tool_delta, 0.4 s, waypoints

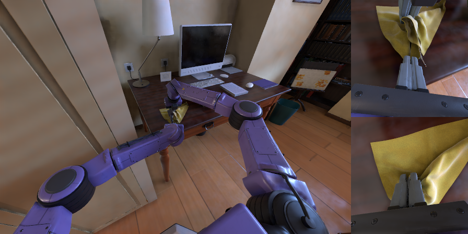R -25 470 613, -10 95 31, 95 0 31, 7. L -6 483 493, 2 55 83, 100 0 -2, 2. Camera 503, 0 65 76, 100 0 0

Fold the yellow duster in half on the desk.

R513501502499504503498 L500500500500500500498
